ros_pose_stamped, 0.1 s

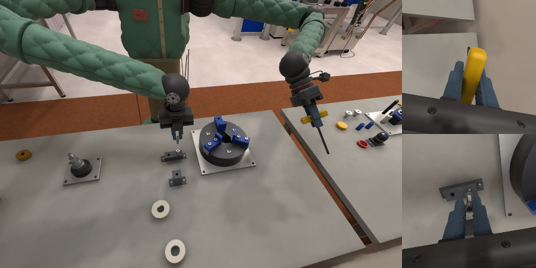R 691 105 119, 0 0 -100, -11 99 0, 12. L 757 568 231, 73 34 -60, 69 -28 67, 17. Camera 1131 112 648, -64 12 -76, 11 99 6
right_pose: {position: {x: 0.6914, y: 0.1048, z: 0.1195}, orientation: {x: -0.055, y: 0.998, z: 0.002, w: 0.002}}
right_gripper: {position: 0.0115}
left_pose: {position: {x: 0.7571, y: 0.5681, z: 0.2310}, orientation: {x: 0.672, y: 0.589, z: 0.432, w: 0.123}}
left_gripper: {position: 0.0173}

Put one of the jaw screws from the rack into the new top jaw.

right_pose: {position: {x: 0.6726, y: 0.1517, z: 0.1387}, orientation: {x: -0.055, y: 0.998, z: 0.002, w: 0.001}}
right_gripper: {position: 0.0000}
left_pose: {position: {x: 0.7577, y: 0.5684, z: 0.2303}, orientation: {x: 0.672, y: 0.589, z: 0.432, w: 0.123}}
left_gripper: {position: 0.0000}
